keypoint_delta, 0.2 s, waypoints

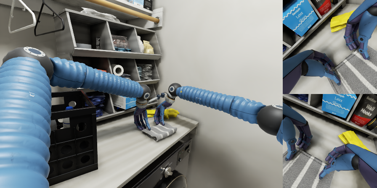R 144 402 851, -7 89 -45, -51 36 78, 40, tips 15 14 144, 23 69 142, 6 69 142, -10 70 137. L 50 403 780, 35 91 -20, 51 -37 -78, 40, tips 15 -14 144, 23 -69 142, 6 -69 142, -11 -70 138. Camera 432, 1 24 97, 100 -5 0

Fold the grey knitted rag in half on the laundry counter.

R508504491496500504501497497t500500500i500499500m500500500r500501500 L506503491t500500500i500500500m500500500r500499500
